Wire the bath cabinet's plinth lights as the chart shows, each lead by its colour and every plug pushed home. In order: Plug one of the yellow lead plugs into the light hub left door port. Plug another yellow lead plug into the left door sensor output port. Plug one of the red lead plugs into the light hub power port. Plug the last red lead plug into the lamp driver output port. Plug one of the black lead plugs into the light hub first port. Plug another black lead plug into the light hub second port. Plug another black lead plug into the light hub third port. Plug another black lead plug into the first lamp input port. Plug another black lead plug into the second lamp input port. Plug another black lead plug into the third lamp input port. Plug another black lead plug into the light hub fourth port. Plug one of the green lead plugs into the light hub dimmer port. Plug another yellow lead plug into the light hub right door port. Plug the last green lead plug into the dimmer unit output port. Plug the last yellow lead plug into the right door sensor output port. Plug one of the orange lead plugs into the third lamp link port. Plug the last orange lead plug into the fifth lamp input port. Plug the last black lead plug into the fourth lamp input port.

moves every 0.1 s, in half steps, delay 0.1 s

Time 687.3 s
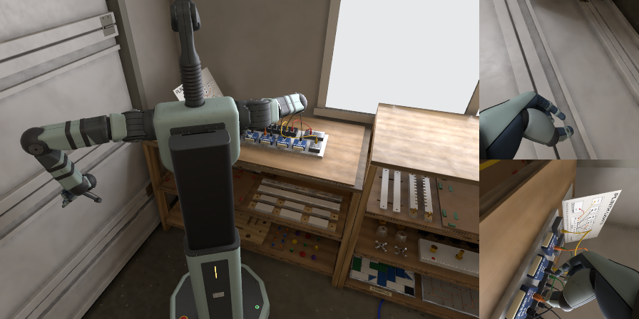C536 R505719606561567543443498582020t512517604i513562605m505537562r492534555e556651556 L308727490434566464542492409009t512476605i513445606m505464562r492467555e336630458

R524490451500506500500t500488500i500511500 Lt500512500i500488500
R533488456500508500500t500488500i500511500 Lt500512500i500489500
R542490462498510500500t500488500i500511500e519476490 Lt500512500i500488500
R548492468498510500500t500489500i500511500e521472487 Lt500512500i500489500
R553494471500508500500t500489499i500511499 Lt500512500i500489500
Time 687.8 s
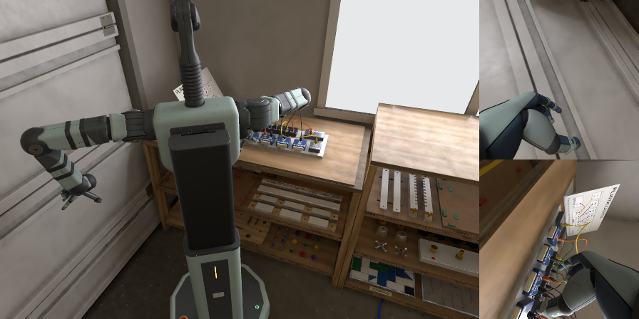C536 R512716594563567538449499586047t512499605i512580605m505537562r492534555e560644555 L308727490434566464542492409035t512494605i513427606m505464562r492467555e336630458

R553496473500508500500t501493499e522470483 Lt500511499i500489499
R553496473498508500500 Lt500511498i500489498
R553496471498508500500
R553494473500510500500
R557496473500510500500t500499500
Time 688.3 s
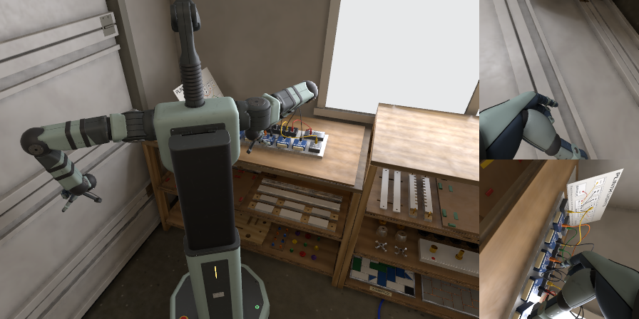C536 R526715587566568533456499590059t513490603i512587604m505537562r492534555e565635551 L308727490434566464542492409059t512509603i512411604m505464562r492467555e336630458

R561494470498508500500
R562492468498508498500
R564496466500510498500
R567500469500510500500
R569500471498508500500
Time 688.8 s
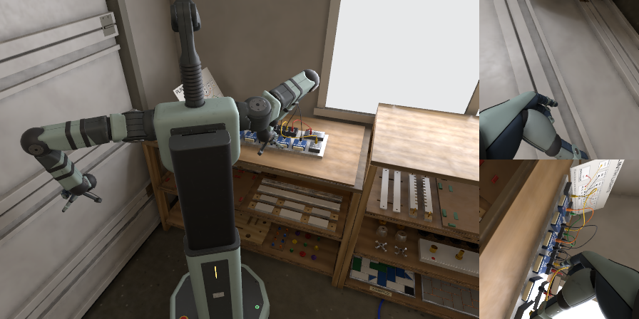C536 R544714578568568527464499593060t513489603i512587604m505537562r492534555e561620553 L308727490434566464542492409060t512510603i512411604m505464562r492467555e336630458

R565500474498508500500
R554500477500508500500
R538500481
R523500487
hold
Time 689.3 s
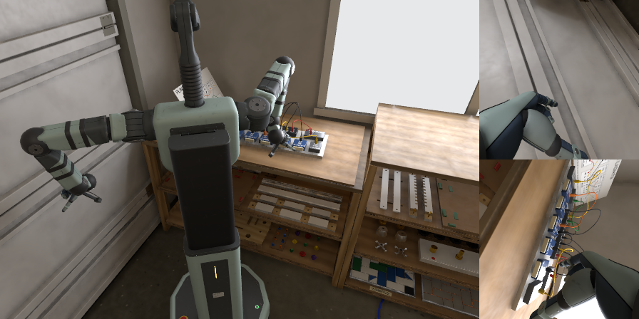C536 R555714573569568524468500595060t513489603i512587604m505537562r492534555e542614565 L308727491434566464542492409060t512510603i512411604m505464562r492467555e336630458

hold
hold
hold
hold
hold
L500500498
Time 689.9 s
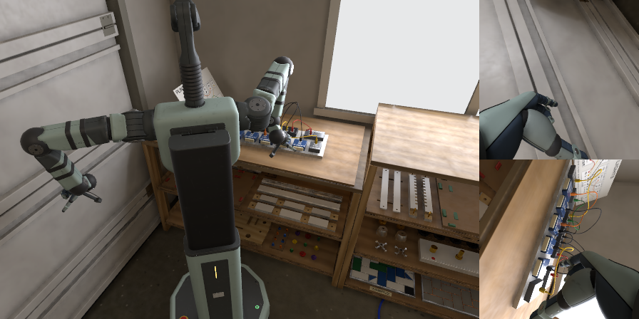C536 R556714573569568523468500595060t513489603i512587604m505537562r492534555e541614566 L308727490434566464542492409060t512510603i512411604m505464562r492467555e336630458

hold
hold
hold
hold
hold
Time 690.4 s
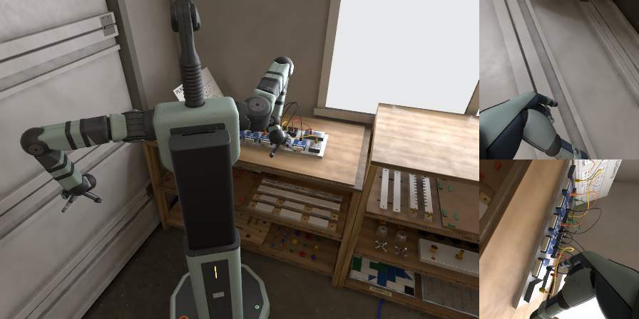C536 R556714573569568523468500595060t513489603i512587604m505537562r492534555e541614566 L308727490434566464542492409060t512510603i512411604m505464562r492467555e336630458

hold
hold
hold
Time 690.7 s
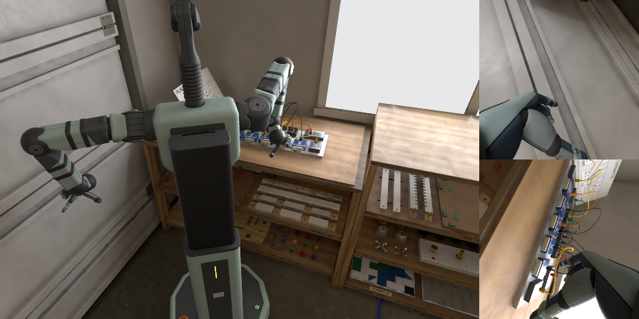C536 R556714573569568523468500595060t513489603i512587604m505537562r492534555e541614566 L308727490434566464542492409060t512510603i512411604m505464562r492467555e336630458

hold
hold
hold
hold
hold
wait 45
done
